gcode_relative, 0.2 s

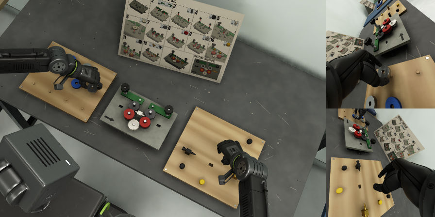R 449 -363 147, -1 0 -100, 71 70 -1, 11, tips 13 23 104, 13 56 106, 5 36 63, -8 34 55, -18 33 50. L 490 158 50, 1 -3 -100, -42 91 -3, 21, tips 13 -16 105, 13 -61 105, 5 -37 53, -8 -34 48, -18 -34 44. Base. Camera 34 -251 1396, 35 10 -93, 46 -89 8

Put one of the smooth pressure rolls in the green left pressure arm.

T1 G91 G1 X0.0 Y0.0 Z0.0 A0.0 B0.0 C0.0 S10.6
T2 G91 G1 X0.9 Y-20.6 Z35.6 A0.0 B-0.1 C-1.0 S5.8
